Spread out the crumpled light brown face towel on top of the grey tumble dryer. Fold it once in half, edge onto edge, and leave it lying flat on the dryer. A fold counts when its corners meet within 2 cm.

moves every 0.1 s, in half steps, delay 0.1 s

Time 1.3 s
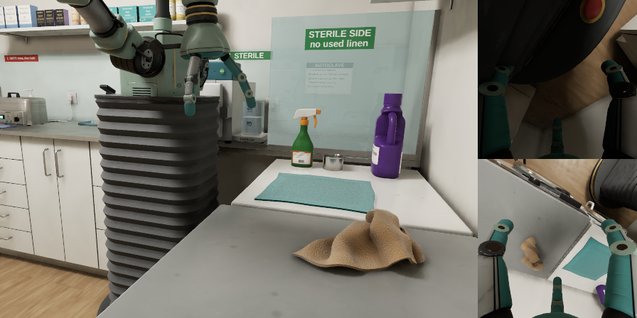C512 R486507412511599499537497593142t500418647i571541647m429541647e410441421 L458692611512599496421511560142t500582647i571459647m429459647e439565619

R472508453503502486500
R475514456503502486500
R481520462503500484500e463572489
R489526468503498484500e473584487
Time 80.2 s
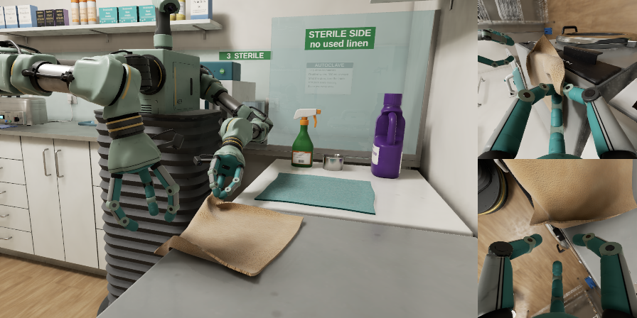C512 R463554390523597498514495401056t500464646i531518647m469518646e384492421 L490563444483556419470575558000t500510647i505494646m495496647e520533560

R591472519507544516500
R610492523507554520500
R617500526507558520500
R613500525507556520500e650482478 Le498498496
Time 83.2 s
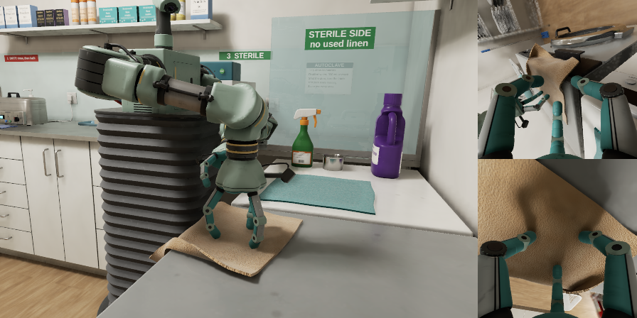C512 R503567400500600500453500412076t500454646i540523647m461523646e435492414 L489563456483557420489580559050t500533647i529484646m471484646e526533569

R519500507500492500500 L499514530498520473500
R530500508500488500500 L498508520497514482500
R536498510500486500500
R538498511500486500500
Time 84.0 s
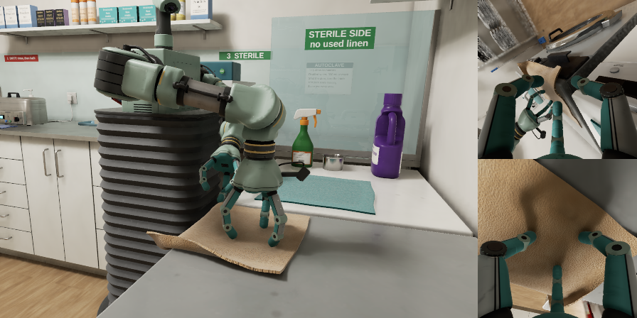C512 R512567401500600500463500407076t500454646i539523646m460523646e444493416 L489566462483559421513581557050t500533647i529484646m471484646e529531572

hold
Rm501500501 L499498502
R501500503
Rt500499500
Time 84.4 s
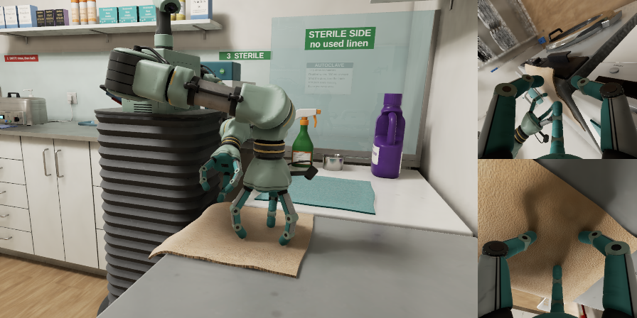C512 R516567402500600500468500405076t500454647i539523647m460523647e448493417 L489566462483559421513581557050t500533647i529484646m471484646e529531572

Ri502499500
Rt500499499m501500500
hold
hold
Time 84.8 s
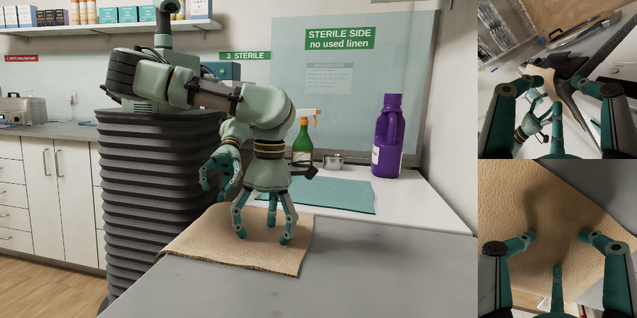C512 R516567402500600500468500405076t500454647i539523647m460523647e448493417 L489566462483559421513581557050t500533647i529484646m471484646e529531572

Ri502500500
Rt500501500i500499500m502499499
R498486503t500510500i491495500m509495499
R498468503t500506500i493496499m507496499
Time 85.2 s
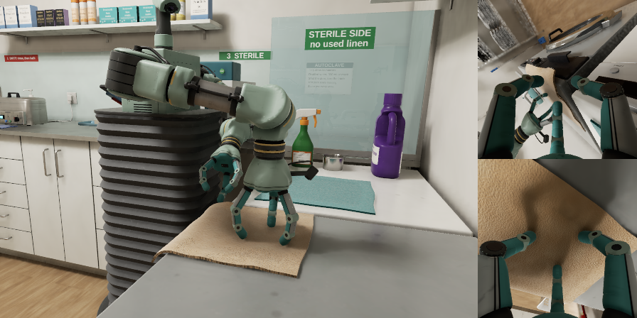C512 R516567402500600500468500405076t500454646i540522646m460523647e448493417 L489566462483559421513581557050t500533647i529484646m471484646e529531572

R490444501t500514497i481490495m518490495
R479426497499502497500t500522493i472484489m527484489
R453428489500508493500t500499501i502501502m498501502
R448448485501508491500t500494504i510506505m491505505
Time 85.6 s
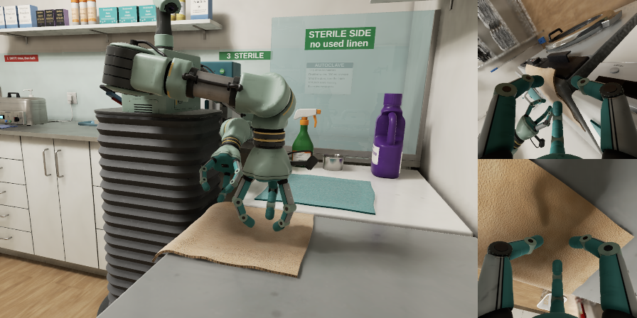C512 R515560402500600500468500405035t500471643i520512642m479512642e446489416 L489566462483559421513581557050t500533647i529484646m471484646e529531572

R459474490
Rt500498501i505503501m495503501
hold
hold
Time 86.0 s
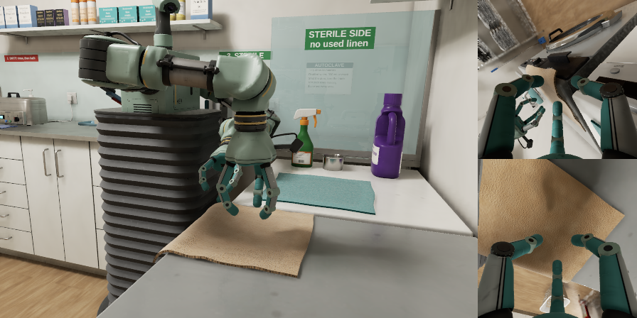C512 R508554400504600500464502407053t500465647i530517647m471517647e437487414 L489566462483559421513581557050t500533647i529484646m471484646e529531572

R497510505499502502500t500499500i501501500m499501500
R492524509499504502500
R490540513500506504500 L496496502
R492546514500508504500
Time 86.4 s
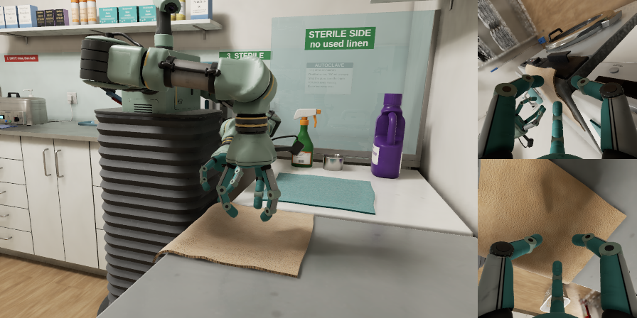C512 R508556400503600500464501407055t500464647i530518647m469518646e437488415 L489566462483559421513581557050t500533647i529484646m471484646e529531572

R495546513500508504500
R496540511500506504500
R497530510
R499520506
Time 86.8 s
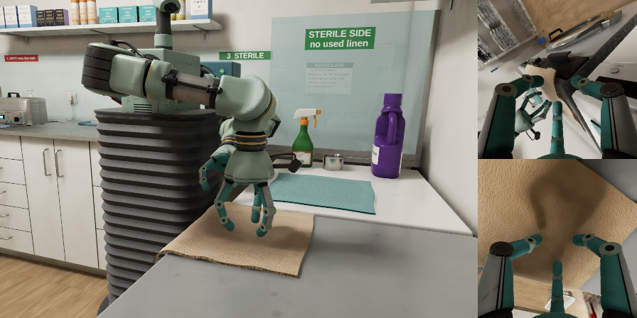C512 R507564402501600500460500409056t500464647i531518647m469518646e438491415 L489566462483559421513581557050t500533647i529484646m471484646e529531572

R510510499
R526502492
R539500489i501500500
R546500485 L499498502
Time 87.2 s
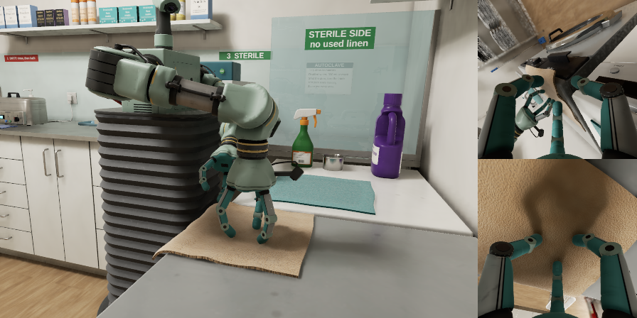C512 R508567402500600500459500409056t500464647i530518646m469518646e441492415 L489566462483559421513581557050t500533647i529484646m471484646e529531572

R545500487
R539496489
R525484494i502500501
R511466497t500500499i503500501
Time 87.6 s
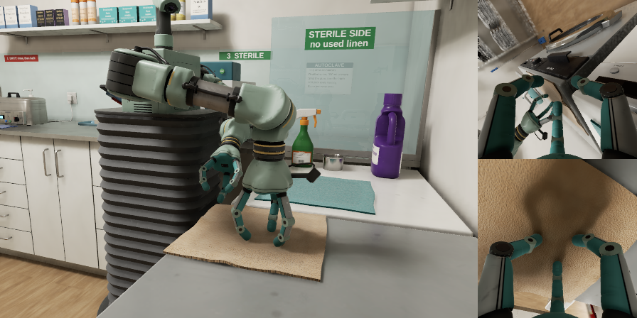C512 R516567399500600500459500409055t500464647i530518646m469518646e449493418 L489566462483559421513581557050t500533647i529484646m471484646e529531572

R491450499
R474442501i500500499
R452450499i499500499
R437464500t500500501i499500500
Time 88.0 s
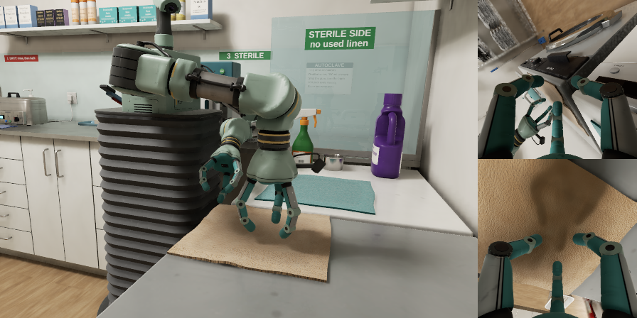C512 R516561398500600500459500409057t500464646i532518647m469518646e449490417 L489566462483559421513581557050t500533647i529484646m471484646e529531572

R438478498
R450488498
R471492501
hold
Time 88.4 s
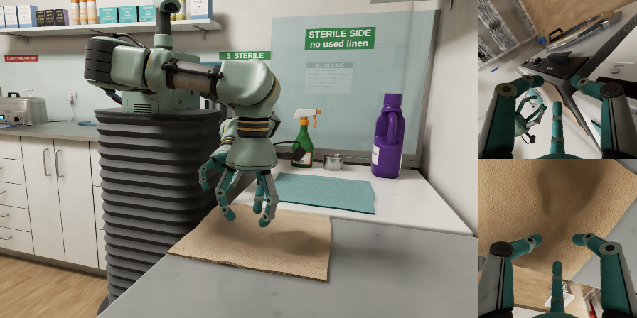C512 R507557398500600500459500409056t500464647i531518647m469518646e438488415 L489566462483559421513581557050t500533647i529484646m471484646e529531572

hold
hold
hold
R491506511
R488518521
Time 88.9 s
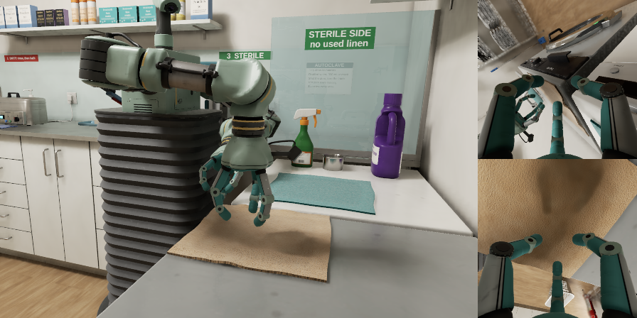C512 R505556398500600500459500409056t500464647i531518647m469518646e437488414 L489566462483559421513581557050t500533647i529484646m471484646e529531572

R482532531
R481536535
R480536534
R484532530
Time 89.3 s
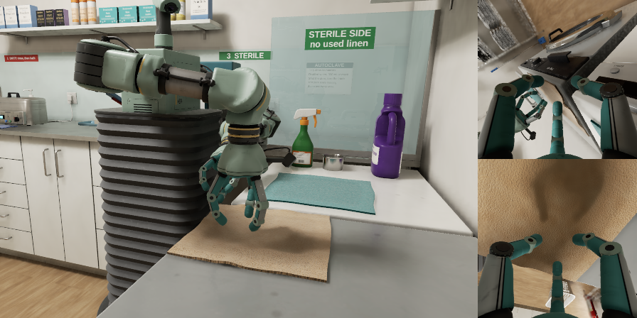C512 R503561402500600500459500409056t500464647i531518647m469518646e434490414 L489566462483559421513581557050t500533647i529484646m471484646e529531572

R488526521
R492520514500502500500
R485510510
R476502509
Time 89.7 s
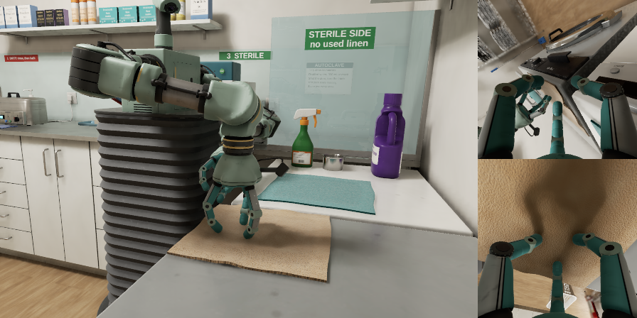C512 R501567405500600500459500409056t500464647i531518647m469518646e432492414 L489566462483559421513581557050t500533647i529484646m471484646e529531572

R468498511500502500500
R463498511
R463498511502504501500
R468496511
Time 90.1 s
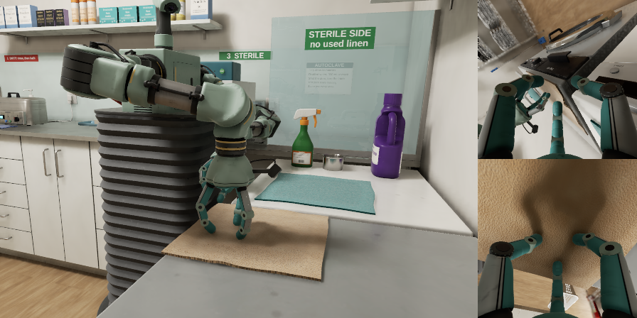C512 R497567407500600500458500409056t500464647i531518647m469518646e428492414 L489566462483559421513581557050t500533647i529484646m471484646e529531572

R477480507
R486460503499500497500
R478446494501502487500
R459448483501502475500
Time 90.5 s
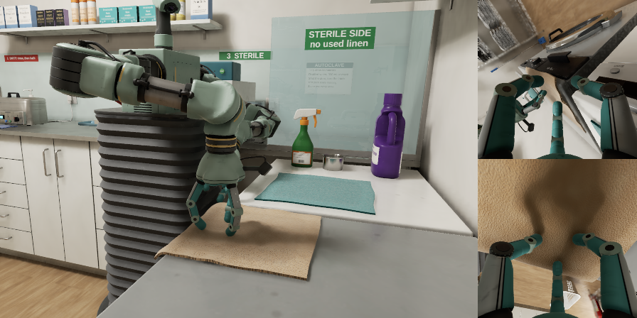C512 R493565408500600500457500410056t500464647i531518647m469518646e423491413 L489566462483559421513581557050t500533647i529484646m471484646e529531572

R433464472503504460500
R415480463504506446500
R404490457505506440500
R403492456505506438500e333504554 Le499498497
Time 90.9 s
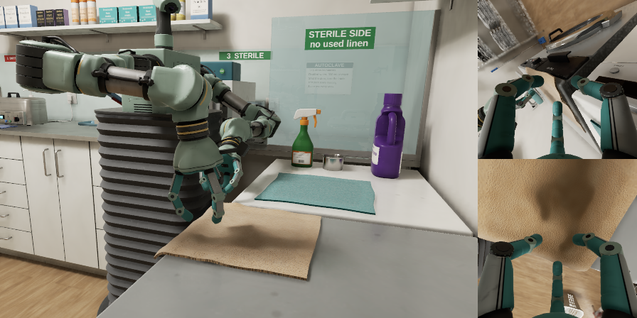C512 R484559403520598501456510411056t500464647i531518647m469518646e403490415 L489566462483559421513581557050t500533647i529484646m471484646e529531572

R404492457505506438500
R408496459505506438500
R416508462504506446500
R429520467502506457500
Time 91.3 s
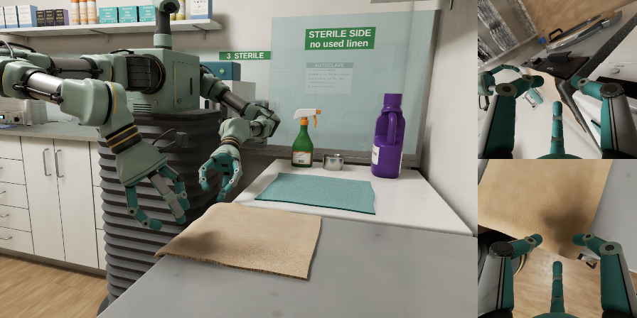C512 R469558396554584503460529413056t500464647i531518647m469518646e376491426 L489566462483559421513581557050t500533647i529484646m471484646e529531572

R448536478502504473500
R463546487
R475550495
R480544498
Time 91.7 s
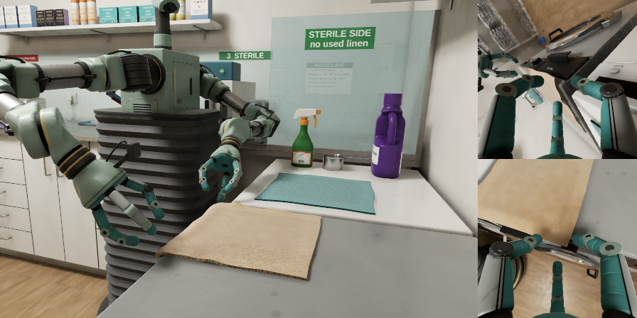C512 R459563391569572502464537414056t500464647i531518647m469518646e366498432 L489566462483559421513581557050t500533647i529484646m471484646e529531572

R486528501
hold
R496500502
hold
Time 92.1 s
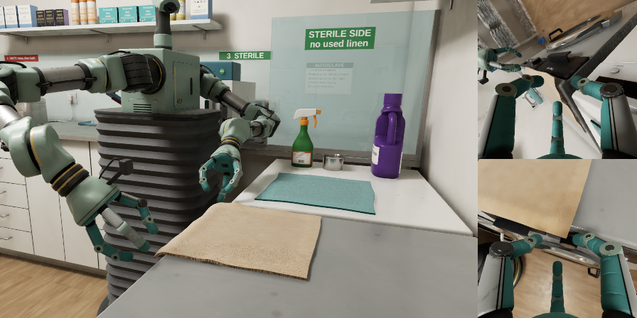C512 R456569390569572503464537414056t500464647i531518647m469518646e366500433 L489566462483559421513581557050t500533647i529484646m471484646e529531572

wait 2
R506500501499500490500e500524504 L494504487498508492500
R512502500500500481500 L489508472496518484500
R518508497500500469500 L483514455494526475500
R524510498501500463500 L480514448493528473500
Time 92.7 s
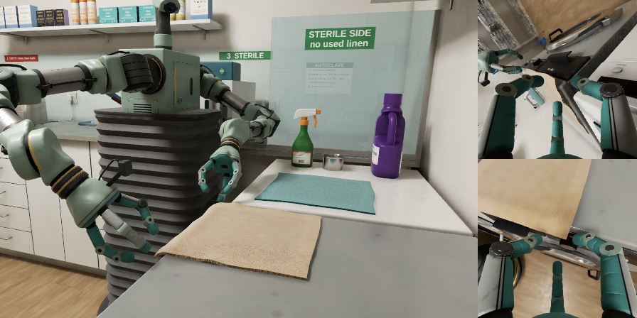C512 R457569390572569502466539414056t500464647i531518647m469518646e366503434 L488567460482559421518581556050t500533647i529484646m471484646e528530570

R531508500501500468500 L481512449493522480500
R534504502502500478500 L484506453497512489500
R535498504 L485500459
R532496505 L488496462
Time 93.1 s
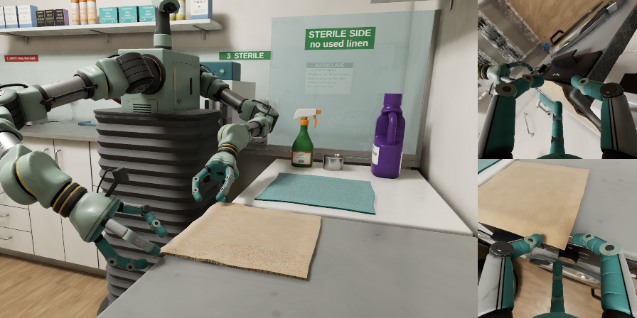C512 R462571389584554503474545415056t500464647i531518647m469518646e367514436 L485570451478559422535579550050t500533647i529484646m471484646e526526561

R521494503498500499500 L491496476
hold
R501496503
hold
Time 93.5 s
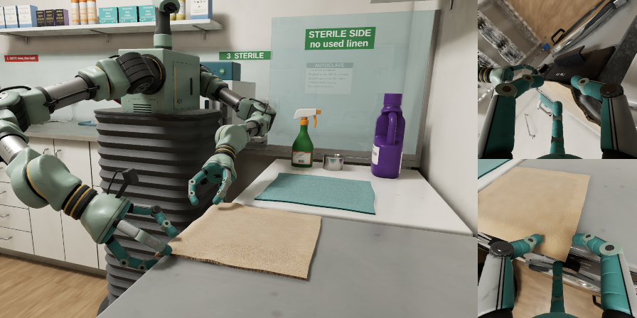C512 R467571389585553503475545414056t500464647i531518647m469518646e369515434 L484570446478559422535579550050t500533647i529484646m471484646e523524556

hold
R501496503t500506500i495498500m504497500 L499492502t500495500i496502500m504502500
R502496501 L499488502
R504494500t500506500i495497500 L499484502t500495500i496502500
R504490500t500506500i496497500m504498500 L498482503t500495500i496502500m504502500
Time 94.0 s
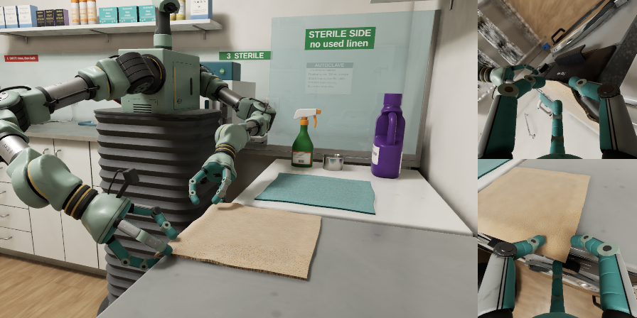C512 R467571389585553503475545414047t500470647i527516647m472516646e370515434 L484569445479559422535579550043t500529647i526485646m474485646e523524556

R503488502t500506500i496497500m504498500 L498482503500496504500t500495500i496502500
R501486503t500506500i496497500m504498500 L498482503502494508500t500495500i496502500m504502500
R501486503t500506500i495497500m504498500 L502482501505490512500t500495500i496502500m504502500
R501486503t500506500i495498500m504498500 L504482500503490514500t500495500i496502500
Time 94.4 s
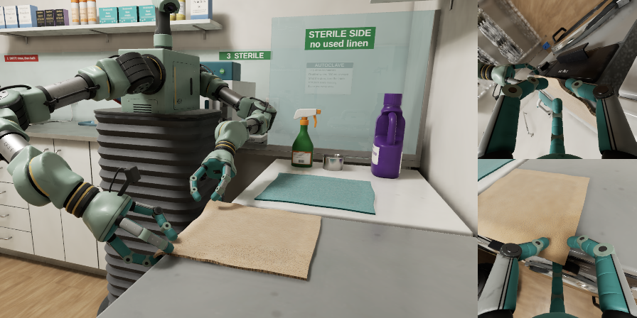C512 R468570389585553503474545414035t500477647i523513647m476514646e370514434 L484566446479559422532580551033t500523647i521488646m478487646e523523556

R502486501t500506500i495498500m504498500 L508486498503490514500t500495500i496502500m504502500
R502488501t500506500i495497500m504498500 L510492499503490514500t500495500i496502500
R502486501t500506500i495497500m504498500 L512496500503490514500t500495500i496503500m504502500
R501488503t500506500i495497500m504498500 L510496499502490513500t500495500i496503500m504502500
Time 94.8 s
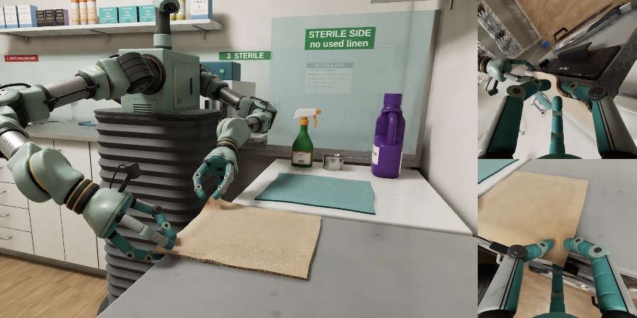C512 R468568389585553503475545414022t500485647i517510647m481511646e370513434 L485565445478559422522581555022t500516647i517490647m482489646e524522556

R499486502t500506500i495497500m504497500 L507498500501492510500t500495500i496503500m504502500
R498488503t500506500i495497500m504497500 Lt500495500i496502500m504502500
Rt500506499i495497499m504497500 Lt500495500i495502500m504502500
Rt500506499i495497499m504498500 Lt500495500i495502500m504502500
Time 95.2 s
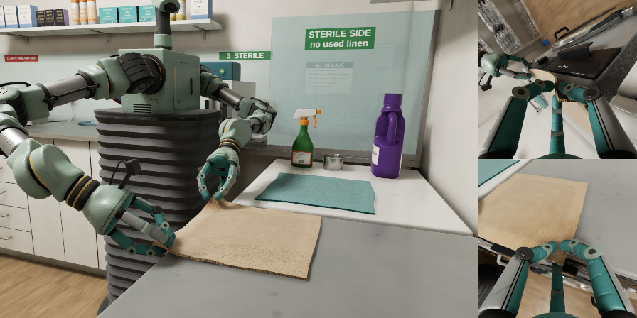C512 R468566389585553503474545414009t500492647i511507647m486508647e370512433 L487565444479559422515581556011t500510647i512493647m486492646e523523557

Rt500506500i495497500m504498500 Lt500495500i495503500m504503500
Rm505497500 Lt500494499i495504499m504503500
Rt500505499i495497499m506496499 Lt500493499i493505499m505503500
Ri494496499m507495499 Lt500497498i497503498m506504499
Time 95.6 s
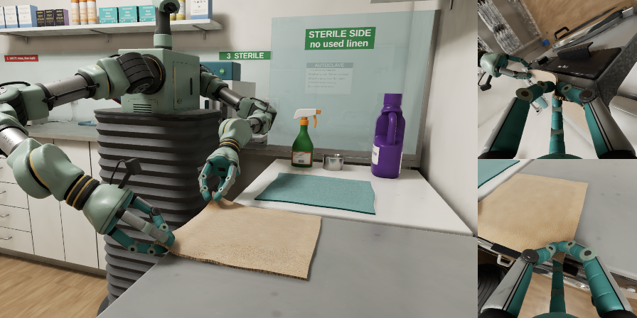C512 R468566389585553503474545414003t500496648i508505648m487508648e370512433 L487565444479558422515581556007t500508648i510493649m489493648e523523557

Ri493496498m503498498 Lm507505499
Ri492495498 Lt500491496i491507495m508505496
Rt500513493i486492491m515491492 Lt500482491i481512488m517510488
Rt500520488i478487482m525485484 Lt500475485i473517480m526515479
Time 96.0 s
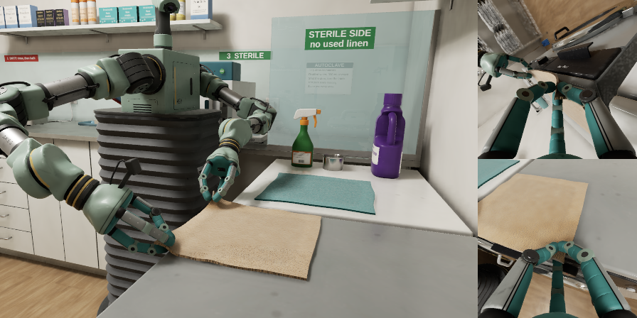C512 R468566389585553503475545414002t500496649i506504649m487508648e370512433 L487565444479558422515581556005t500508649i509493648m490494649e523523557

Rt500526483i471482474m531481477 Lt500473483i470519476m529517476
hold
Ri472482476 Li472519477
Lt500475484
Le504480493
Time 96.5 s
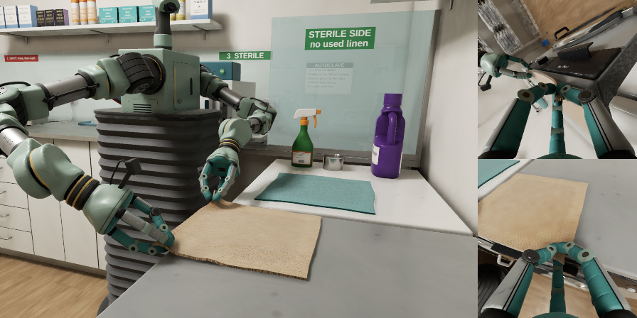C512 R468566389585553503475545414000t500497648i506505648m489508648e370512433 L487565444479558422515581556003t500506648i507493647m490494648e523523557

Le509454485
Le513428478
Le511420474
R499496502 Le506418471
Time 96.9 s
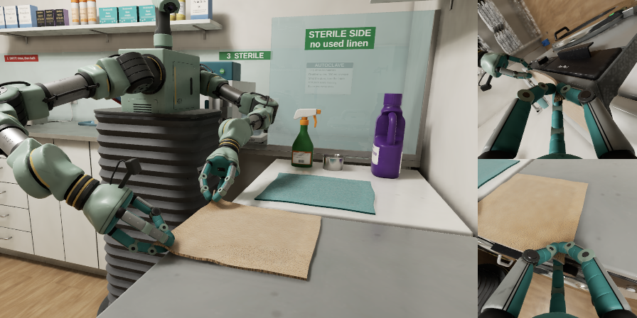C512 R468566389585553503475545414000t500497648i506505648m489508648e370512433 L486565444479558422515581556003t500506648i507493647m490494648e525518555

Le500424469
Le496426472
Le492438474
R501490503501504505500 L500492504501498503500
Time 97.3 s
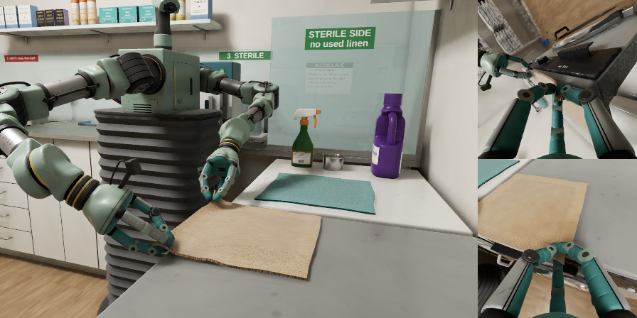C512 R468566389585553503474545414000t500497648i506505648m489508648e370512433 L487565444479558422515581556003t500506648i507493647m490494648e526505551

R503482502505506515500 L502488504502494508500
R506470501510512527500e514430473 L505480503501486517500
R511460502514516536500e526412464 L509472501502480524500
R516456500516518544500e540412461 L514468499500474531500
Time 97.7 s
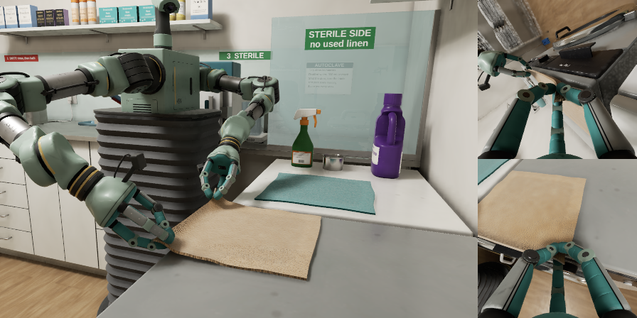C512 R469564388579561501466545417000t500497648i506505648m489508648e370506431 L487563444479558421508581558003t500506648i507493647m489494648e526500550

R523456500517520550500 L517466499500472535500
R527460498518524552500 L521468496501470538500
R528464496516530551500 L524470495500468542500
R532466493513534549500 L527470493501468545500e506518513
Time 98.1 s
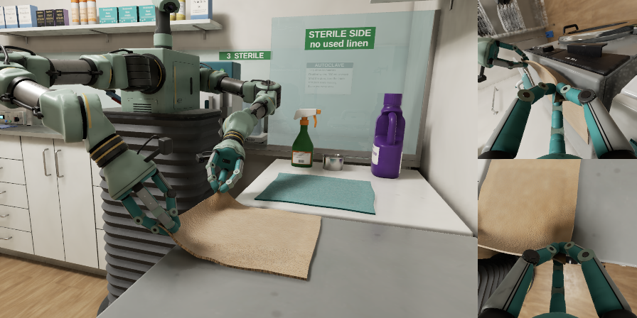C512 R472558388559581500445540427000t500497648i505505648m490508648e378492425 L491558443481554418481580557003t500506648i507493647m489494648e528504553

R535468493511536548500 L533472492501466545500
R538470490511536548500 L537472492501466545500
R542472488511536548500 L538474490500466547500
R542476488511536548500 L543478491500466547500
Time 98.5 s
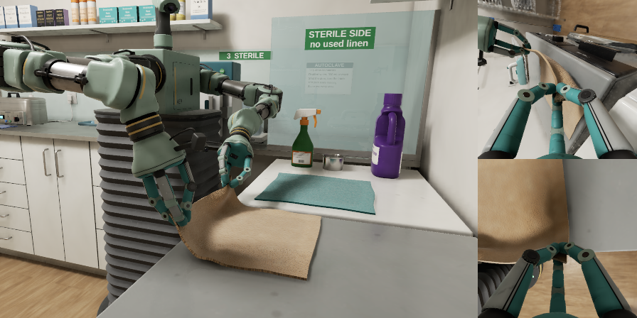C512 R478553386533594497422526443000t500497648i505505648m490508648e392490418 L496553441483550415450570551003t500506648i507493647m490494649e529508556

R544480489511536548500 L544484489500466547500
R543486491509532543500 L543488491500466547500
R543490491510526534500 L541492490499466548500
R540494491509522524500 L540496491499466548500
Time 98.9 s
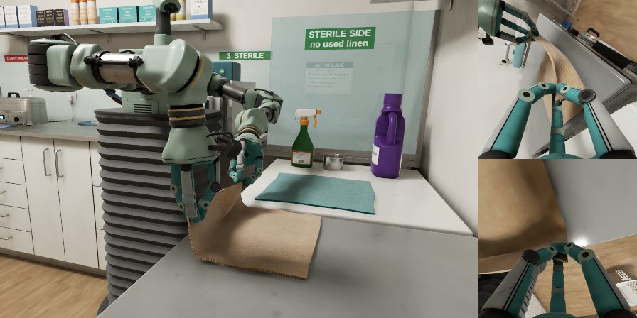C512 R485551383506600500408506462000t500497648i505505648m490508648e414489414 L504551439487547412423551539002t500506648i507494647m490493649e529514559

R538496490509520517500 L541498490499466548500
R539496489508518514500 L541498490499466548500
R542496488508516514500 L541496490496466549500
R542496488508516514500 L544496489496466549500e481528493
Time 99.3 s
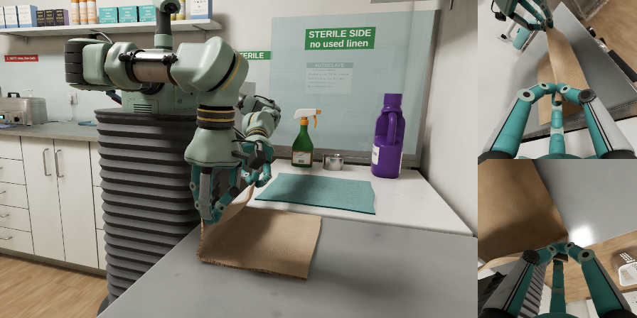C512 R491551381496600505404497473000t500497648i505506648m490508648e430488414 L512551436492543410406526521002t500506648i507494647m490493649e527521560

R544496489506518513500 L546498490496466549500
R543498491502516508500 L547500488496466549500
R543502491496512500500 L544504489495466551500
R543510491491508492500 L547510488494464550500
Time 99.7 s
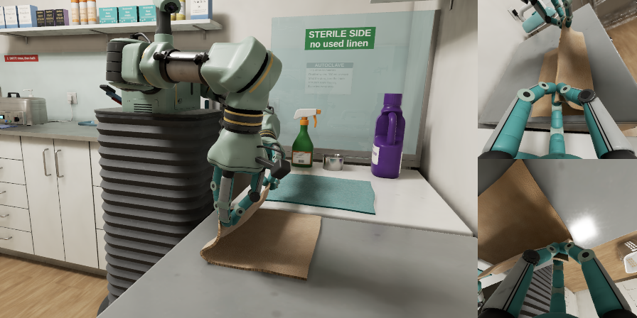C512 R499551379490599510402492482000t500497648i505506648m490508648e448488417 L520551434497540408400497501002t500506648i507494647m490493648e524526559

R542516488487506487500 L548518489492464549500
R546524490486506485500 L549524487491464546500
R547530488483506485500 L553530485490466548500
R548534489483504485500 L553534485491466546500
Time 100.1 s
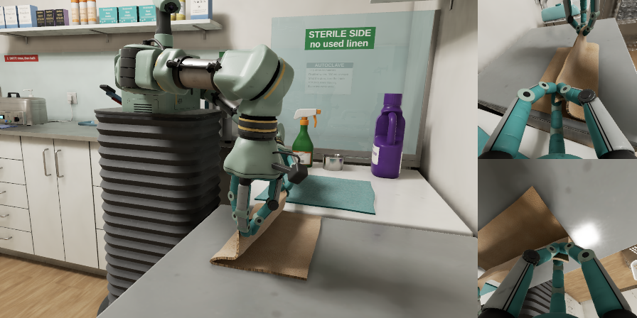C512 R507555376497600503401497487000t500497648i505506648m490508648e454490419 L529554431506537407407468482002t500506648i507495647m490492648e518532557

R548538489483502485500 L552538487492468542500
R540536491486502489500 L544536489492474533500
R531530495489500491500 L535532493493478524500e483482466
R520518498492500493500 L521518496495486516500e492480474
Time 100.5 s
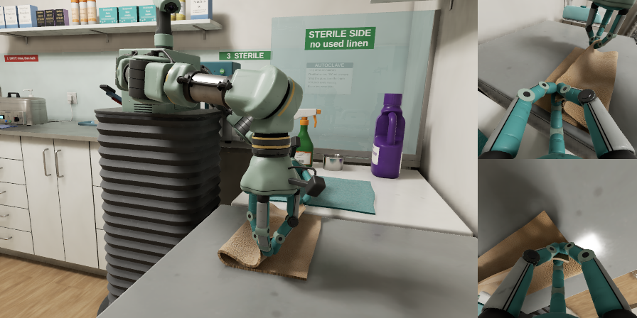C512 R516562373504600494401503488000t500497648i505506648m490508648e457494421 L538561428513535407422446469002t500506648i508495647m491492648e512534552

L511506502e498484485
R501500503
hold
R497498505
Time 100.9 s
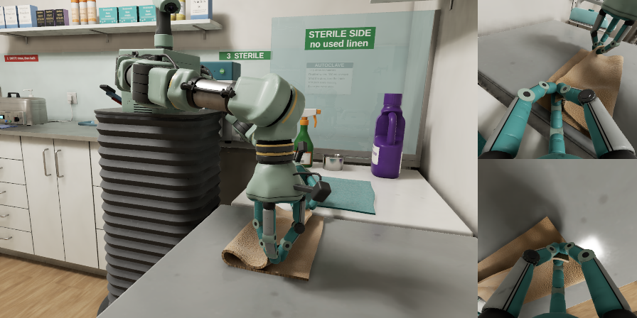C512 R518563372506599492401505488000t500497648i505506648m490508648e459496421 L541563427516534407426441466002t500506648i508495647m491492648e511532549

hold
L496498507
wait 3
R497496505
hold
hold
R500496504
R503496502 L499498506
R509496501
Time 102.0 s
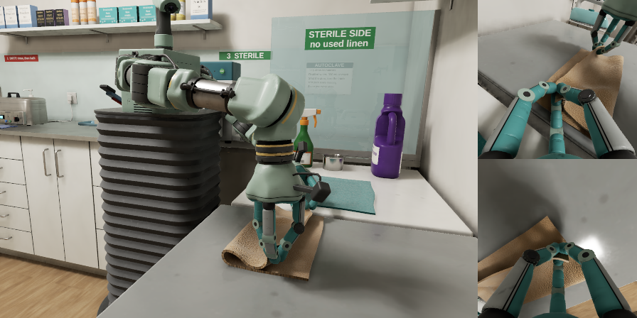C512 R518564372506599492401505488000t500497648i505506648m490508648e459497421 L541563427516534407426441466002t500506648i508495647m491492648e511532549

R514496499 L500498507
R515498498 L500498507
R514498499 L500498507
R511496502 L500498507
